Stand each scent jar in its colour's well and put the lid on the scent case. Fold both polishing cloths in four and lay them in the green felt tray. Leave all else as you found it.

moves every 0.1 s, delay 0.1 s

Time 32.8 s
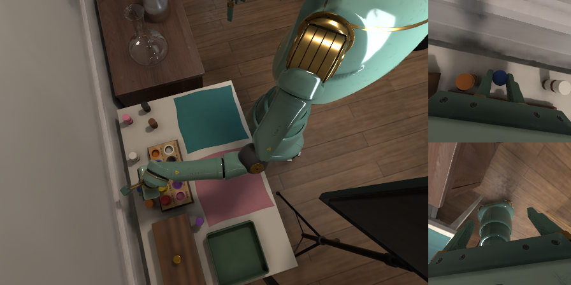C574 R526697453500600500549500587110e574617501 L434720267452587486472500596028e532667284

L501466500
L502460502
L506467511
L512478522
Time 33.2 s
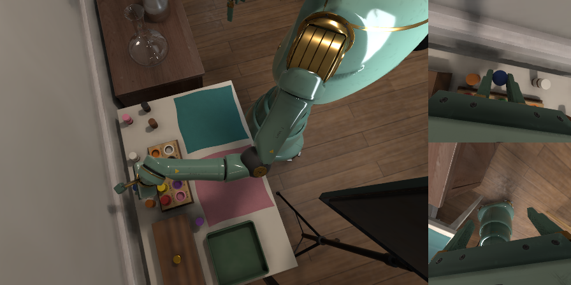C574 R526697453500600500549500587110e574617501 L436705269452587486473500596028e534666281

L518490532
L521498537
L522502538
L520505536
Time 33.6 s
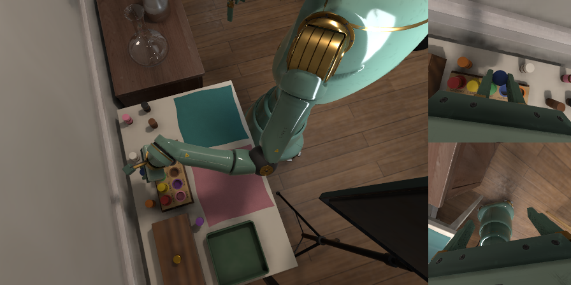C574 R526697453500600500549500587110e574617501 L444703284452586486472500596028e541671284

L513514524
L507523512
L503524504
L501519501
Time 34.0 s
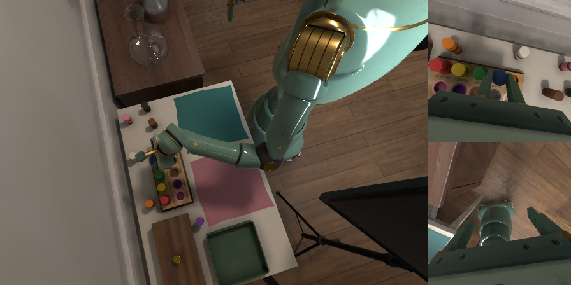C574 R526697453500600500549500587110e574617501 L448711290452587486472500596028e545674288

L501510500
hold
L500500500
hold
hold
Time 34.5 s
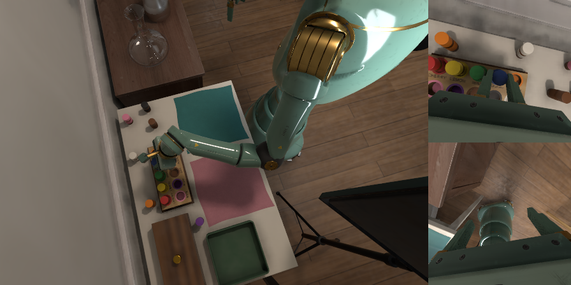C574 R526697453500600500549500587110e574617501 L448713290452587486473500596028e545674288

L500500500
L499502501
L499504501
L500506500
L500507500
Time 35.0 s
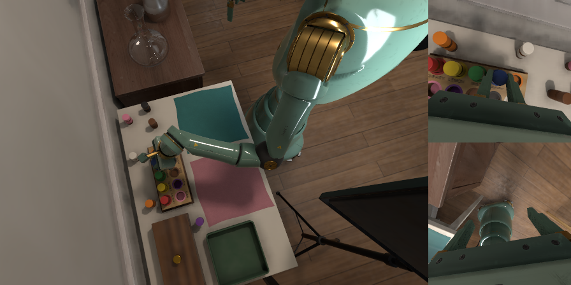C574 R526697453500600500549500587110e574617501 L447715291452587486473500596028e545674289

L500507500
L500505500
L501504500
hold
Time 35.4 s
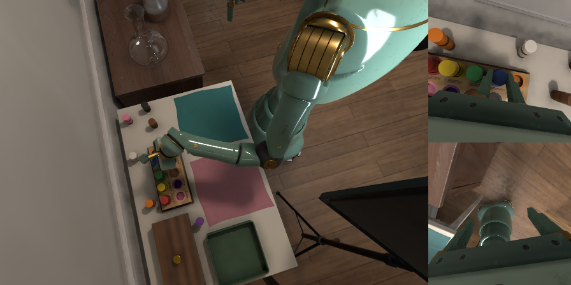C574 R526697453500600500549500587110e574617501 L447718291452587486473500596028e545675289

hold
L500500500
hold
L500499500500500500514
L500499500500500500508
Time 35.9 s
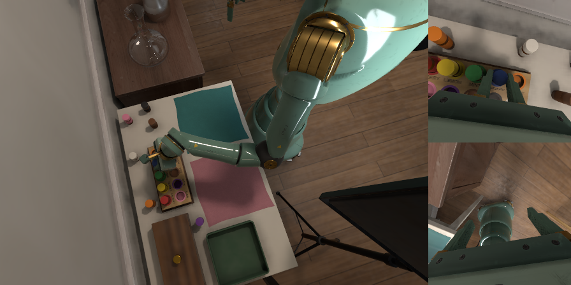C574 R526697453500600500549500587110e574617501 L447718291452587486473500596030e545675289

hold
hold
hold
hold
L501490499
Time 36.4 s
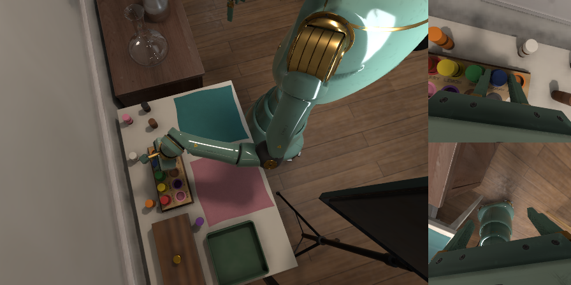C574 R526697453500600500549500587110e574617501 L447718291452587486473500596036e545675289

L500481498
L499475494500500500504
L498476487
L497485475
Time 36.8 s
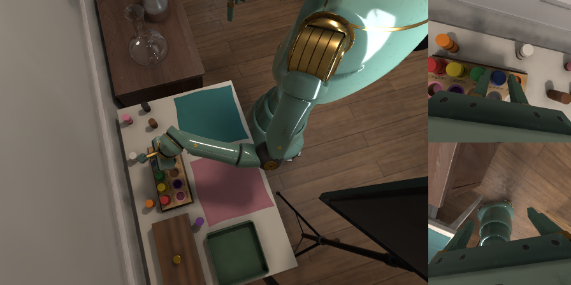C574 R526697453500600500549500587110e574617501 L447710289452587486473500596040e544673287

L496495464
L496501459
L496501459500500500505
L495500459
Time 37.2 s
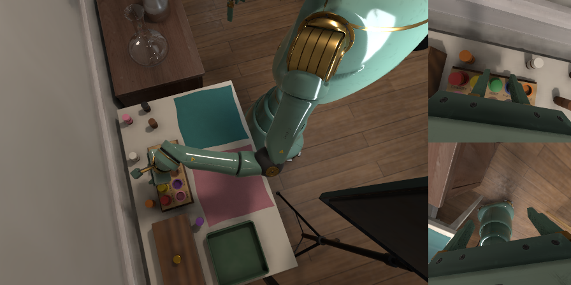C574 R526697453500600500549500587110e574617501 L445708273452587486473500596045e543668281

L496501460
L496505464
L497511470
L498519483
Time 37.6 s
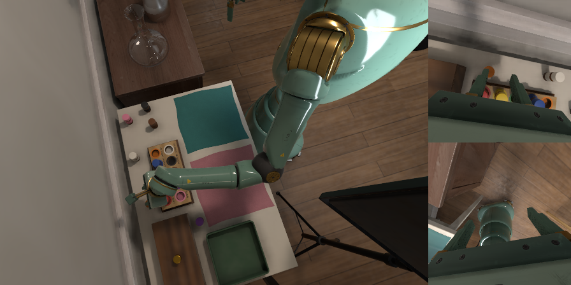C574 R526697453500600500549500587110e574617501 L443710257452587487473500596045e540664277

L500525495499500501504
L501524500
L501518501
L501510501500500500497
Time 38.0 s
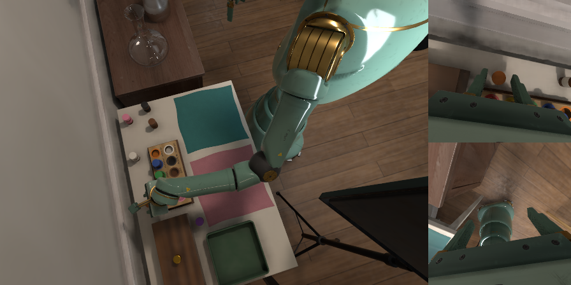C574 R526697453500600500549500587110e574617501 L443720254452587486473500596049e539666279

hold
hold
L500499500500500500471
hold
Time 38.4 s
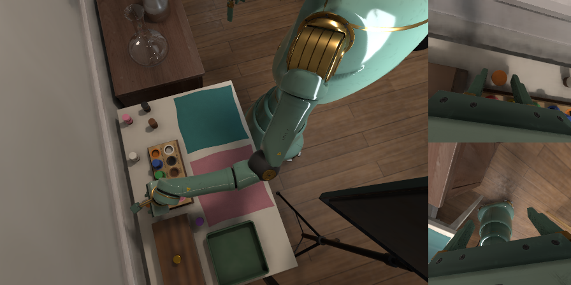C574 R526697453500600500549500587110e574617501 L443721254452587486473500596035e539666279

L500500500
hold
L500500500500500500491
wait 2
L501489500
L501477500
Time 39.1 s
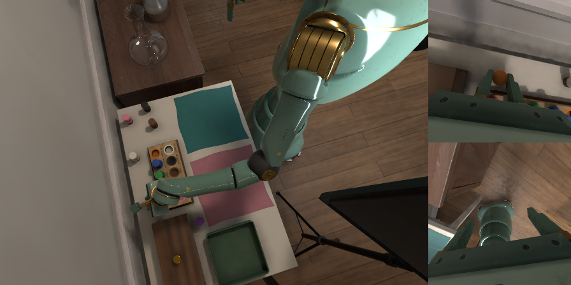C574 R526697453500600500549500587110e574617501 L443720254452587486473500596028e539666279

L500464500
L500459503
L500466513
L501478525
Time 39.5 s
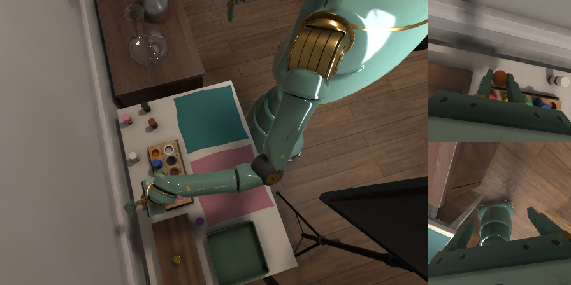C574 R526697453500600500549500587110e574617501 L443705256452586486473500596028e541663275

L501489536
L501497544
L501500547e499513515
L501499547
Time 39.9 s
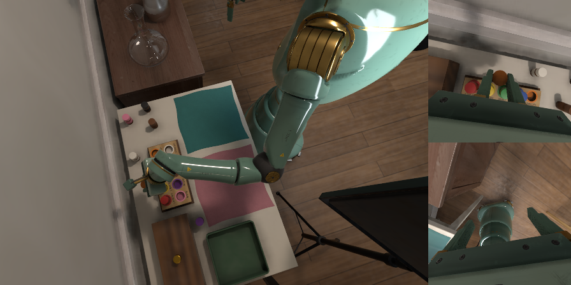C574 R526697453500600500549500587110e574617501 L443702274452586486473500596028e541667279

L502500547
L502501547
L501501545
L501505540
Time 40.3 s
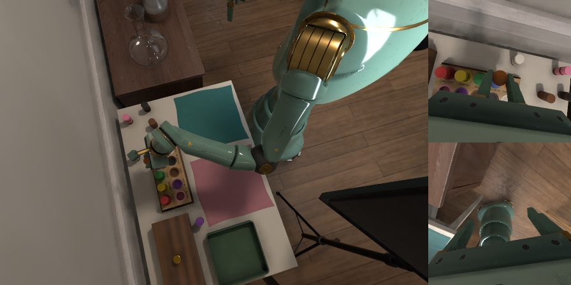C574 R526697453500600500549500587110e574617501 L444702294452587486473500596028e539671287

L501515527
L501523513
L501523504
L501519500
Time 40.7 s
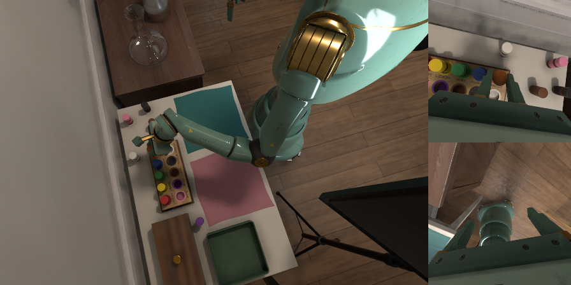C574 R526697453500600500549500587110e574617501 L444710302452587486473500596028e539674291

L501511500
hold
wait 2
L500500499
L499502499
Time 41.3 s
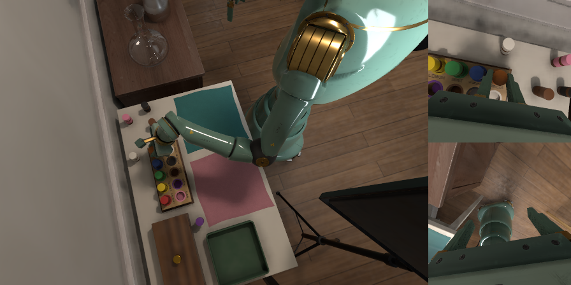C574 R526697453500600500549500587110e574617501 L444713302452587486473500596028e540675291

L500504499
L500505500
L501506500
L500507500
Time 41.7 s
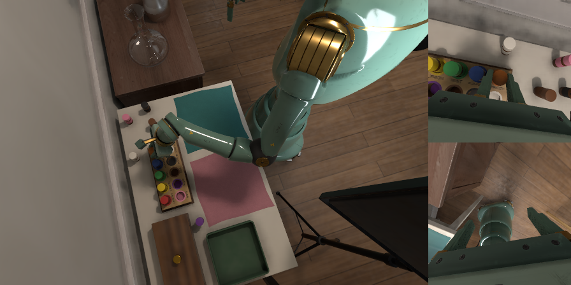C574 R526697453500600500549500587110e574617501 L444715302452587486473500596028e540675291

L500507500
L501505500
L501502500
hold
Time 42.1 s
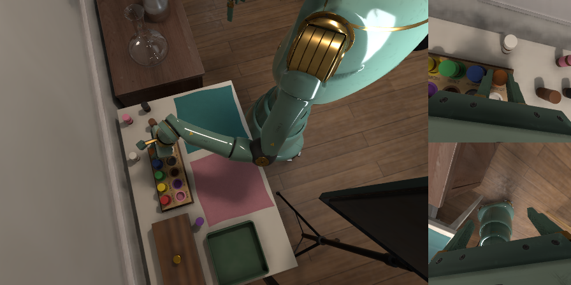C574 R526697453500600500549500587110e574617501 L444718302452587486473500596028e541675291

hold
L500499500500500500514
L500499500500500500508
hold
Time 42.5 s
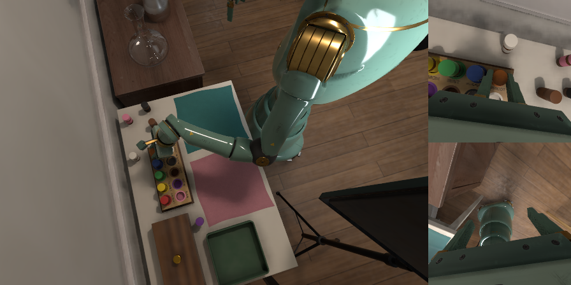C574 R526697453500600500549500587110e574617501 L444718302452587486473500596035e541675291

hold
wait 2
L501490500
L500480501500500500504
L495476506
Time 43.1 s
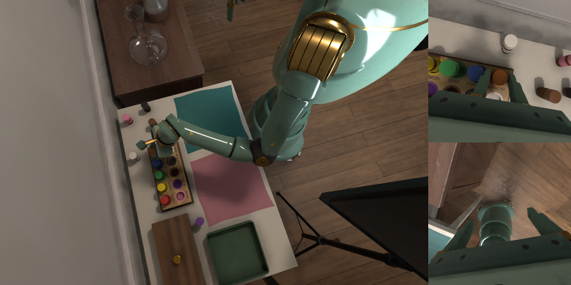C574 R526697453500600500549500587110e574617501 L444715302452587486473500596036e540675291

L490477512
L482486521
L476495529
L473500532
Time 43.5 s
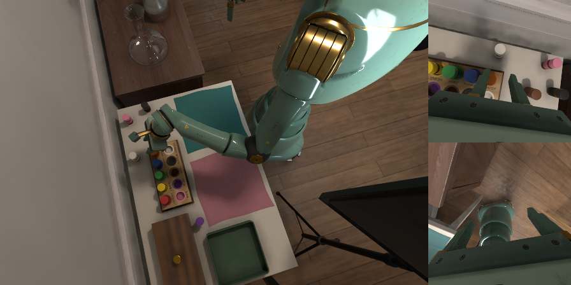C574 R526697453500600500549500587110e574617501 L438708309452587486473500596040e531675297

L473500533500500500503
L473500533
L474500533
L474501533
